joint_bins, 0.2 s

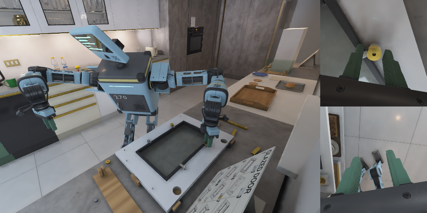R joints 148 57 -115 111 -76 84 -115, 474 -301 163, 0 0 -100, -26 -97 0, 40. L joints 79 99 -60 110 -88 79 -63, 360 549 68, 0 0 -100, 97 26 0, 31. Torso joints 378. Base. Camera 978 446 610, -86 -21 -47, -21 98 -5

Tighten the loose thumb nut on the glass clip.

128 128 128 128 128 128 128 93 124 128 132 128 128 128 209 72 128 128 128 128
